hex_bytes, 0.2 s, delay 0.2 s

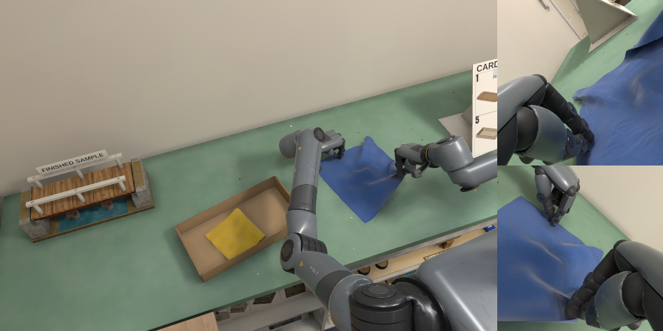R 386 949 723, 0 100 0, -38 0 93, 0, tips 11 49 121, 23 40 121, 6 46 65, -14 43 56. L 222 1010 853, 29 94 19, -79 35 -51, 0, tips 14 -46 123, 24 -52 125, 6 -45 63, -14 -43 56. Camera 1027, -5 77 63, 100 7 0

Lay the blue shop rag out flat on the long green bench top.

7B97D283A89E81C967FFF800800800800800800800800800800800800800800800800800800FF4800800800800800800800800800800800800
